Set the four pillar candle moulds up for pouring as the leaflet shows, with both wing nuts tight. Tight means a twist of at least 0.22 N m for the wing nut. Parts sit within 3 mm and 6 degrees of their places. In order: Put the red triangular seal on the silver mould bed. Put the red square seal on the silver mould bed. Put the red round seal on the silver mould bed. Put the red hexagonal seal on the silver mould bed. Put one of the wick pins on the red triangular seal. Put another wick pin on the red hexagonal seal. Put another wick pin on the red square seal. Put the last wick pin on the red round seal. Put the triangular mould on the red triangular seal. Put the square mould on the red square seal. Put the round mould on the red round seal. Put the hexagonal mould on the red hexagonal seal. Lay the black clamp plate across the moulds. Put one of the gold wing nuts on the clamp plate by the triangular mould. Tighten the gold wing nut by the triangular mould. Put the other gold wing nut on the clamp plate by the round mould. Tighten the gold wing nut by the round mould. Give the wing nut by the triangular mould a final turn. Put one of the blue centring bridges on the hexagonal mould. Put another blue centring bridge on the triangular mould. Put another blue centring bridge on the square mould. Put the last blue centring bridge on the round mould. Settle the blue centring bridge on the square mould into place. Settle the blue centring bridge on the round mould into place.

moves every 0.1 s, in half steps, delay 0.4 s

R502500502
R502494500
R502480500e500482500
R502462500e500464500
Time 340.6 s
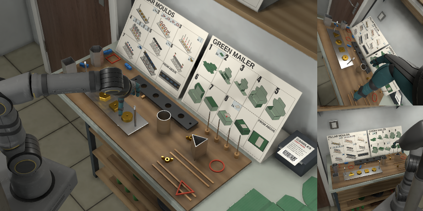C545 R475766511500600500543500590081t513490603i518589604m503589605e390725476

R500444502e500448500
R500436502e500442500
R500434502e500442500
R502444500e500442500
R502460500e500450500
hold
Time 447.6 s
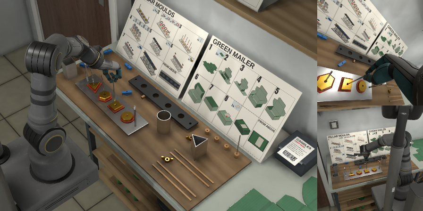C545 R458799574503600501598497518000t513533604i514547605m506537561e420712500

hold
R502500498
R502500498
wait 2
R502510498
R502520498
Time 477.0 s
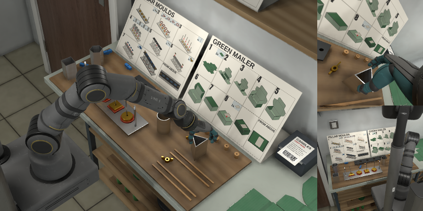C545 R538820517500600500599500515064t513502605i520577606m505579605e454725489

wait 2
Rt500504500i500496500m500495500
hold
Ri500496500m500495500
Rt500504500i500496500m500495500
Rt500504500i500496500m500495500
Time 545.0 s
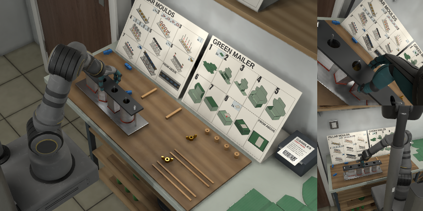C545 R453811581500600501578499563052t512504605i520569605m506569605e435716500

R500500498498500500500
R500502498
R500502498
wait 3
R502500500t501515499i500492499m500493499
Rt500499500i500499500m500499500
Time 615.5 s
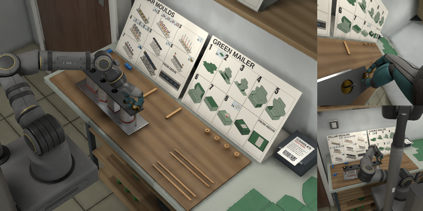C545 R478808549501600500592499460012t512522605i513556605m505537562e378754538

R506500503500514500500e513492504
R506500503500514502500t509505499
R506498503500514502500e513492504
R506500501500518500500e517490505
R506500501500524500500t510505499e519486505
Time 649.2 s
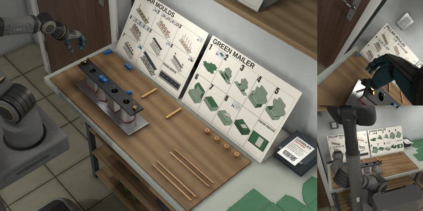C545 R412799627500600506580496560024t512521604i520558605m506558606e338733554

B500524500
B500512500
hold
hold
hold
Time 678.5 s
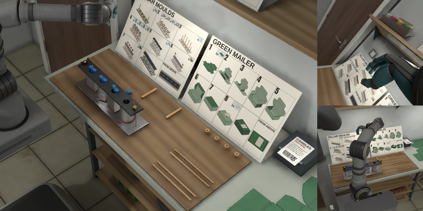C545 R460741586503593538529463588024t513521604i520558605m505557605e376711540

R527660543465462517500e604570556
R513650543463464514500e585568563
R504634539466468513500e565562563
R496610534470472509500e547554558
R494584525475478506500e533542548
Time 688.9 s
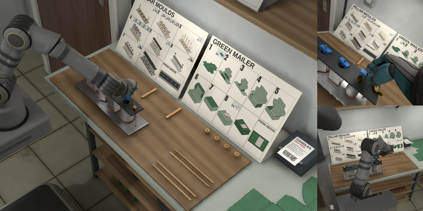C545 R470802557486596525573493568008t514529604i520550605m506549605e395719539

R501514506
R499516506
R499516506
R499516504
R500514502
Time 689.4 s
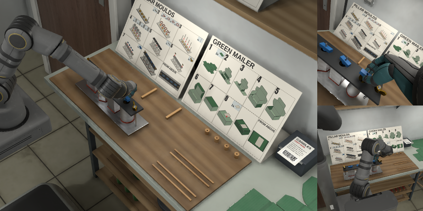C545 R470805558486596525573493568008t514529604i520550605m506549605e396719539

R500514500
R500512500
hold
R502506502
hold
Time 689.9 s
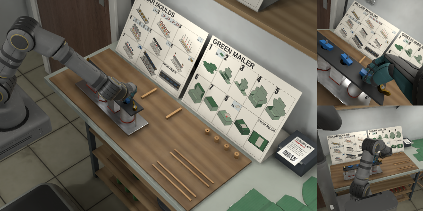C545 R470808559486596525573493568008t514529604i520550605m506549605e398720539

Rt499506499m500497499
hold
hold
R500502500t500506498
Rt500505498
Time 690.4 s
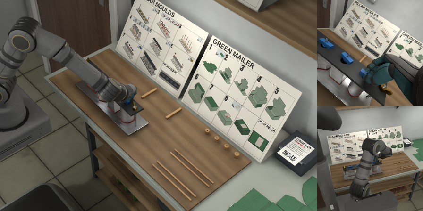C545 R470809559486596525573493568006t514530604i520549605m505548605e398720539

Rt500503499i500499500m500499500
Rt500501500i500499500m500500499
Rt500499500i500501500m500501500
Rt500498500i500502500m500502500
Rt500496500i500504500m500504500
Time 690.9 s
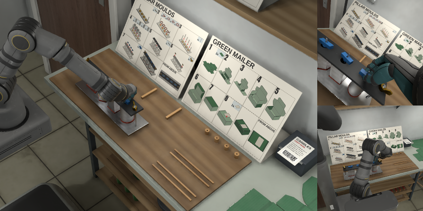C545 R470809559486596525573493568005t514531604i520549605m506548605e398720539

Rt499492500i500508500m500508500
Rt499491500i500506500m500508500
hold
Rm500504501
hold
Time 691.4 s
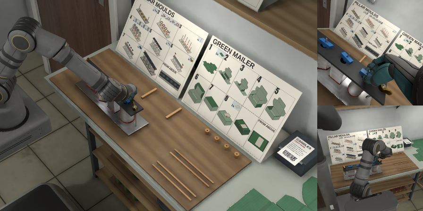C545 R470809559486596525573493568012t514528604i520554605m506552604e398720539

R502502502
R502500502
R502496502t500501500
R502490502t500501500
R502482502
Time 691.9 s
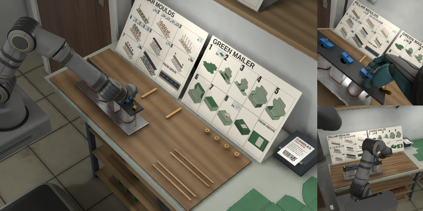C545 R470809558485596525573494568025t513520604i520558605m506558605e398720539

R500472500
R498458498
R495446495
R481432483
R463424468
R443430452
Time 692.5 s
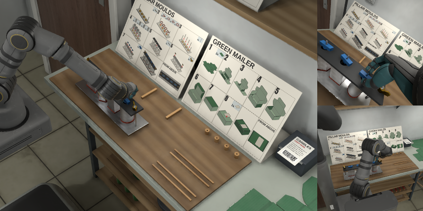C545 R470806559486596525573493568025t513521604i520558605m506558605e396719539

R432444442
R434460443
R445472452
R463482468
hold
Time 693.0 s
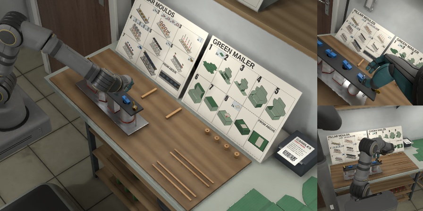C545 R464793553486596525573493568025t513521604i520558605m506558605e385714539

R491496492
hold
hold
hold
R504508523496502497500t500499500i500501500
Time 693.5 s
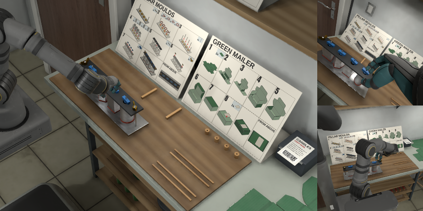C545 R455788546486596525573493568025t513521604i520558605m506558605e379712538

R506516548491502494500
R511526583480506489500
R513532607470508485500
R513540620466510482500
R511546617468508483500
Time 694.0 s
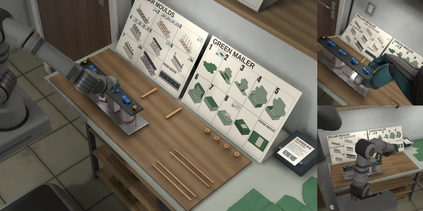C545 R455789548487596524573494568025t513520604i520559605m506558605e378712539

R510548597476506486500
R508544572484504489500
R505532543
R503518521495502495500
hold
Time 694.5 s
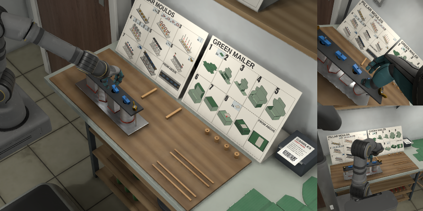C545 R458797568497600505576500565026t513520604i520559605m506558605e374711543

hold
hold
hold
R504510503500500502500
R507520505
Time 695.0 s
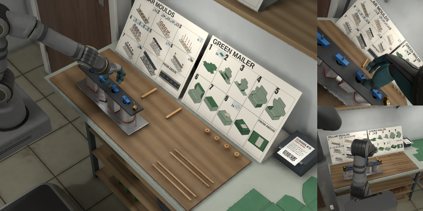C545 R458802574500600500577500563026t513520604i520559605m506558605e376711544

R507528505
R506530503
R504528501
R502524500
R502520500
R500514500
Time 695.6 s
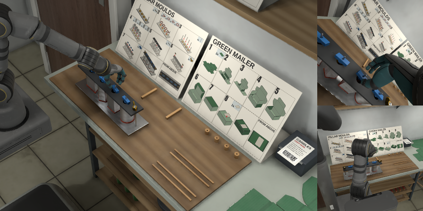C545 R459804574499600500577500563026t513520604i520559605m506558605e379712545

hold
hold
hold
hold
Rt500504500i500495500m500495500
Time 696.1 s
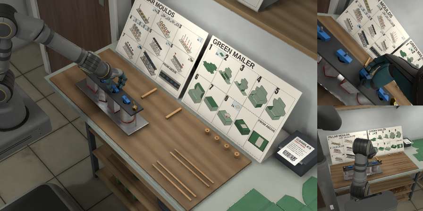C545 R459809574499600500577500563026t513520604i520559605m506558605e381713545

hold
R502500500t500504500m500495500
Rt500504500i500495500m500495500
Ri500495500m500495500
Rt500503500i500495500m500495500
Rt500504500i500495500m500495500
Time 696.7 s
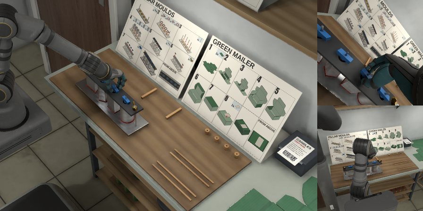C545 R459809574499600500577500563019t513523604i520555605m506554605e381713545

Ri500495500m500495500
Rt500501500i500499500m500499500
Rt500504499i499498499m499498499
Ri499499499
Rt500507498i499497499m499496498
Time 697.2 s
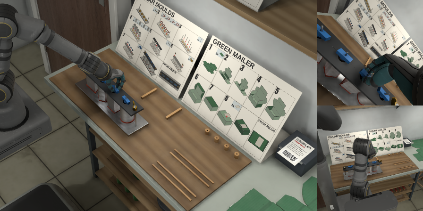C545 R459809574499600500577500563010t513526605i520549606m506548606e381713545

R500498500
R500496500
hold
hold
R502498500
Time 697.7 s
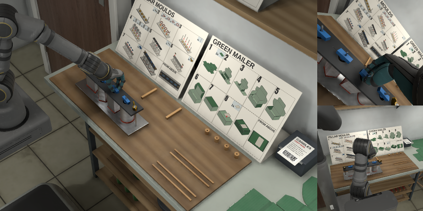C545 R459809574499600500577500563009t513527605i520549606m505547606e381713545

hold
hold
hold
hold
R498500500502490500500
R496500499504480501500
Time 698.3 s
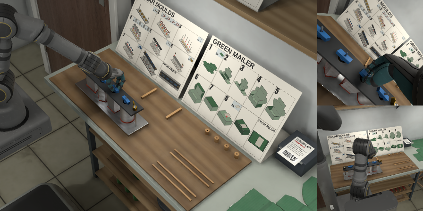C545 R459808574499600500577500563008t513527604i520548606m505547606e381713545

R496502499506480501500
R498504500
R500504500
R500504500
hold
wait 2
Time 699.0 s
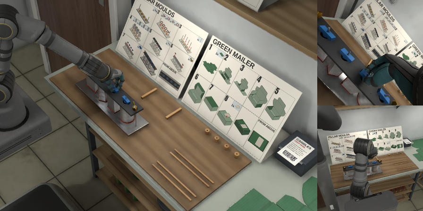C545 R459809574499600502571499570008t513527604i520548606m505547606e383713544

Rt500504499m500498499
Rt500501500i500499500m500499500
Rt500499500i500501500m500501500
Rt500498500i500501500m500501500
Rt500498500i500502500m500502500
Rt500497500i500503500m500503500
Rt500493500i500508500m500507500
R502502500t500492500i500508500m500509500
Rt500495500m500508500
Rt500499500
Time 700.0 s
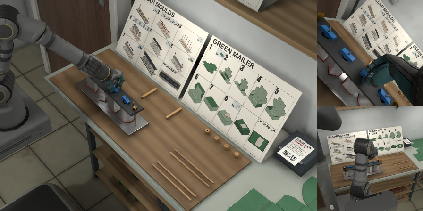C545 R459809574499600503571499571011t513526604i520550606m505549606e383713544

hold
hold
hold
hold
R500500500
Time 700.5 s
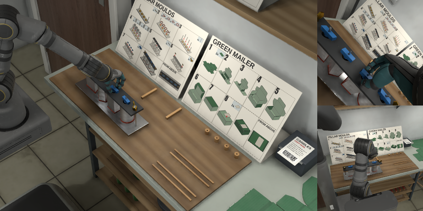C545 R459809574499600503571499571026t513520604i520558606m505558605e383713544

hold
Rm500499500
R502500500
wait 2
R502498500
R502494500
R500488500
R500482500
R500476500
R502470498
R507462495
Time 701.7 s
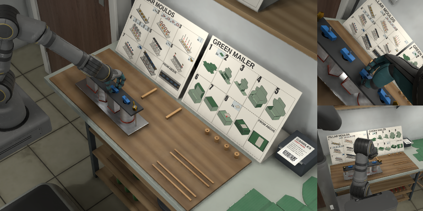C545 R459809574499600503571499571025t513520604i520558606m505558605e382713544

R512454486498502500500
R526450468498506500500
R541454450496510499500
R551476437496514499500
R553502434496514497500
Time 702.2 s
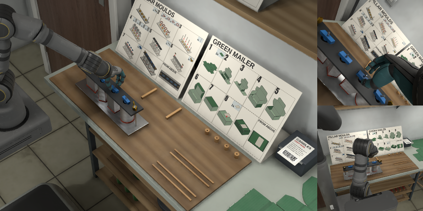C545 R459803574499600503571499571025t513520604i520558606m505558605e379712544

R546522443
R535530457498508498500
R523524473
hold
hold
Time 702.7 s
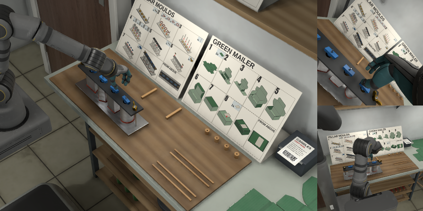C545 R467798564500600501576500565025t513520604i520558606m505558605e382713543

hold
hold
R500510500500500502500
R500520502
R500528502
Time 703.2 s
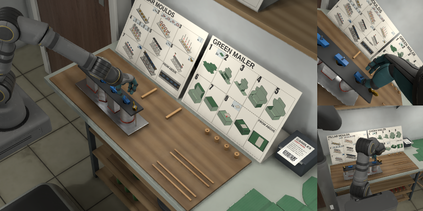C545 R470801559501600500577499563025t513520604i520558606m505558605e385714542

R500530500
R500530500
R500526500
R500520500
R500514500
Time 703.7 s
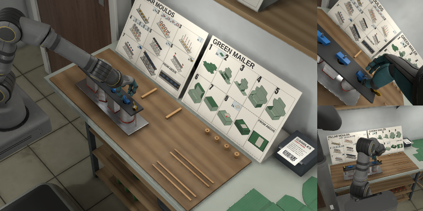C545 R470805559500600500577500563025t513520604i520558606m505558605e387715542

hold
hold
hold
hold
Rt500504500i500494500m500495500
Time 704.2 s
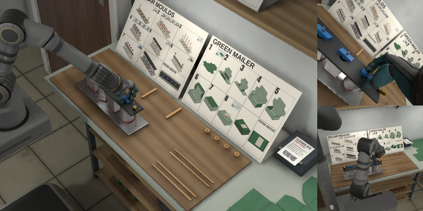C545 R470809559500600500577500563025t513520604i520558606m505558605e389715542

hold
Rt500504500i500493500m500495500
Rt500504500i500493499m500495500
Ri500493499m500495500
Rt500504500i500494500m500495500
Rt500504500i500495500m500495500
Rt500502500i500495500m500495500
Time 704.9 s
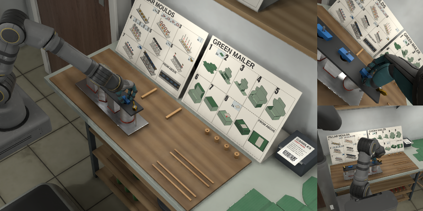C545 R470809559500600500577500563016t513524604i520552606m505553605e389715542

Rt500498500i500495500m500494500
Rt500502499i499498499m500499499
Rt500506499i499497499m500498499
hold
R502498500m500498499
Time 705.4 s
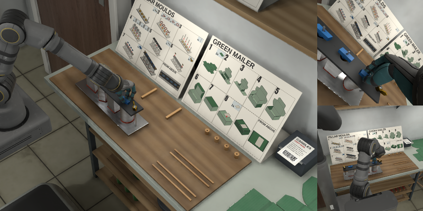C545 R470809559500600500577500563005t513528605i521545606m505546606e389715542

R502496500
Rt501505499i499497499
hold
hold
hold
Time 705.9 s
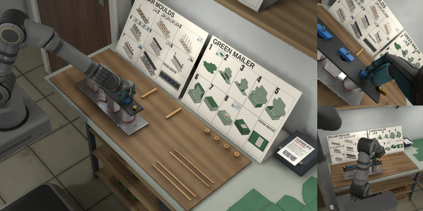C545 R470809559500600500577500563003t512529605i520544606m505545605e389715542

R502498502504506499500
R504496503511512496500
R502498502
R502502500
R502504500
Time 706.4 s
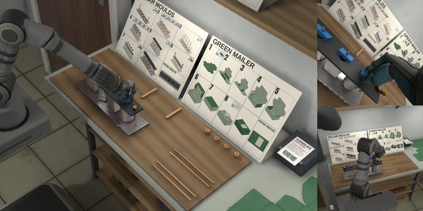C545 R470809559500600500577500563006t512527605i520544606m505546606e389715542

hold
hold
R500502500
hold
hold
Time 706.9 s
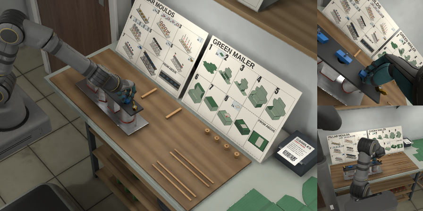C545 R471809559502600505581496559007t512526605i521545606m505546606e389715541

hold
Rt500504499i500498499m500498499
Rt500501500i500499500m500499500
Rt500499500i500501500m500501500
Rt500498500i500502500m500502500
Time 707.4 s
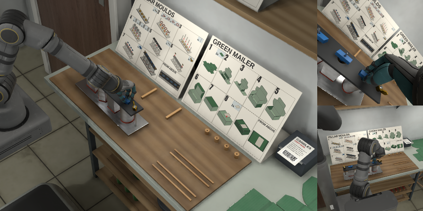C545 R471809559502600505581496559005t513527605i520544606m505545605e389715541

Rt500497500i500504500m500504500
Rt500496500i500506500m500505500
Rt500492500i500512500m500509500
Ri499510499m500509499
Rt500495500m500507500
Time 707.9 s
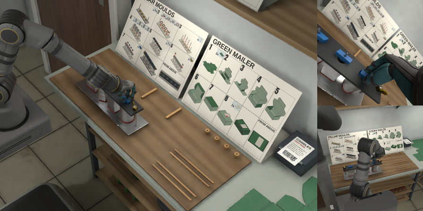C545 R471809560502600505581496559008t512526605i521546606m505547606e389715541

Rt500499500m500503500
hold
hold
hold
hold
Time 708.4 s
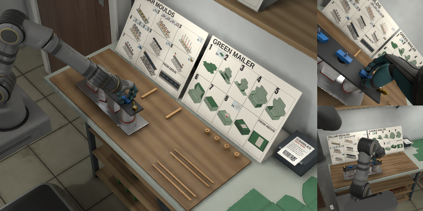C545 R470809559502600505581496559026t512519605i520558605m505558605e389715541

hold
R502500502
hold
hold
R502500500
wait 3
R502496500t500499499i500502500m500502500
R502494500t500493499i500508500m500508500
R502486500t500491500i500510500m500510500
R500482500
R500474500
R500468500
R498456500
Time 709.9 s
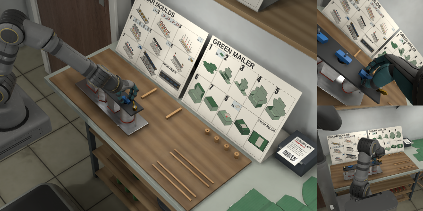C545 R471808559502600505581496559033t512517604i520562605m506562605e388715541

R493444493
R477432480
R459426465
R441434450
R431446440
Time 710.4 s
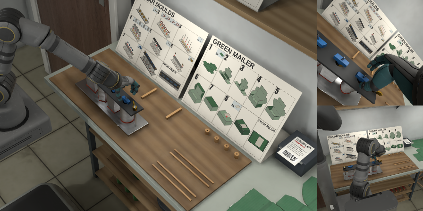C545 R470802559502600505581496559045t512511605i520568605m506568605e384714542

R434462443
R447474455
R466486470
hold
hold
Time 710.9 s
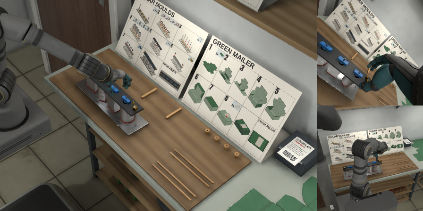C545 R461790551502600505581495559045t512511605i520568605m506568605e370710541

hold
hold
hold
hold
hold
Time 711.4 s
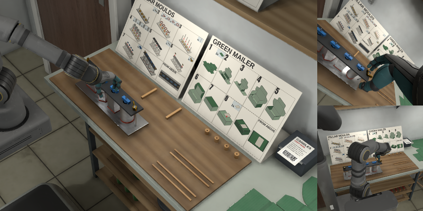C545 R455787547502600505580496559045t512511605i520568605m506568605e365710541

hold
hold
hold
hold
hold
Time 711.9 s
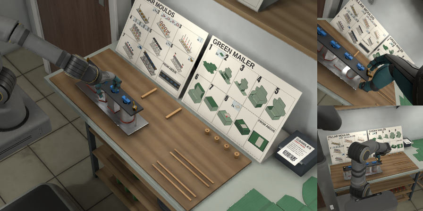C545 R455787546502600505581496559045t512511605i520568605m506568605e365710541

hold
hold
hold
hold
hold
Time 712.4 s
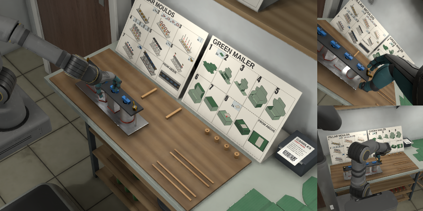C545 R455787546502600505581496559045t512511605i520568605m506568605e365710541

done
